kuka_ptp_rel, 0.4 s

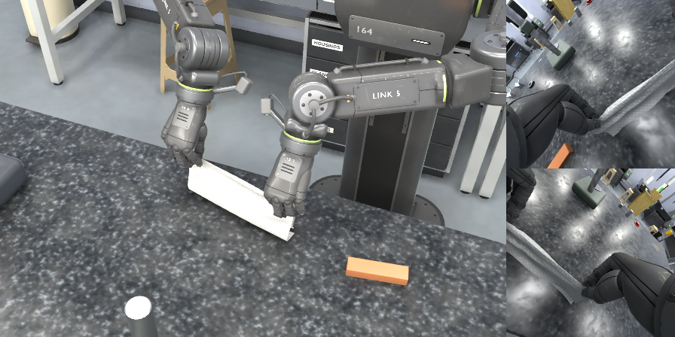R joints 116 51 -119 102 81 -64 59, 551 -248 97, -21 2 -98, 97 -12 -21, 0, tips 12 33 105, 18 41 105, 5 42 105, -11 38 102, -23 39 92. L joints 97 3 -99 70 77 -72 64, 583 -75 80, -20 2 -98, -97 11 21, 0, tips 13 -32 105, 18 -43 106, 4 -41 106, -11 -38 103, -23 -40 92. Torso joints 656. Camera 1239 143 836, -66 -27 -70, -38 93 0

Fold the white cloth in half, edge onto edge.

R: PTP_REL {A1 -2.12, A2 -0.35, A3 -0.33, A4 -0.86, A5 -1.85, A6 2.02, A7 1.27}
R: GRIP(0.5)
L: PTP_REL {A1 -1.32, A2 -1.36, A3 -0.46, A4 -3.27, A5 -0.85, A6 1.53, A7 -2.00}
